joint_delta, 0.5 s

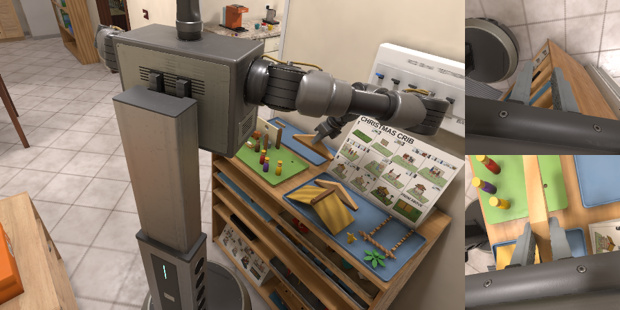R joints 69 67 -86 115 -54 -4 69, 460 -330 206, 20 40 -89, 89 -45 -1, 19. L joints 78 56 -106 110 -67 -15 50, 421 380 134, 1 0 -100, 100 -4 1, 25. Torso joints 933. Base. Camera -609 -432 862, 73 33 -59, 43 -90 4

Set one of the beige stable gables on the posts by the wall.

R556296507408444464613481 L498500500497503499497500 T501 B500500500
